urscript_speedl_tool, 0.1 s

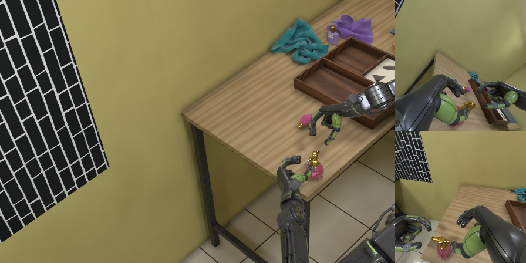R 226 1349 1334, -44 82 -36, -63 0 78, 41, tips 15 19 125, 23 75 125, 6 75 125, -10 41 66, -22 39 60. L 163 1376 1249, 69 15 71, 72 0 -69, 32, tips 15 -23 124, 23 -70 126, 6 -71 125, -10 -40 66, -22 -40 59. Base. Camera 1484, -8 69 72, 99 12 0

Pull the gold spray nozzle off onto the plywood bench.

speedl(in_tool([0.041, -0.057, 0.025, 0.00, 0.00, 0.00]), a=5) # right
rq_move(146) # right
set_thumb([0.000, 0.000, 0.000]) # right
set_index([0.000, 0.000, 0.000]) # right
set_middle([0.000, 0.000, 0.000]) # right
set_ring([0.000, 0.000, 0.000]) # right
set_little([0.000, 0.000, 0.000]) # right
speedl(in_tool([-0.017, 0.001, -0.006, 0.01, 0.29, -0.01]), a=5) # left
rq_move(168) # left
set_thumb([0.000, 0.000, 0.000]) # left
set_index([0.000, 0.000, 0.000]) # left
set_middle([0.000, 0.000, 0.000]) # left
set_ring([0.000, 0.000, 0.000]) # left
set_little([0.000, 0.000, 0.000]) # left
set_base([0.000, 0.000, 0.00])
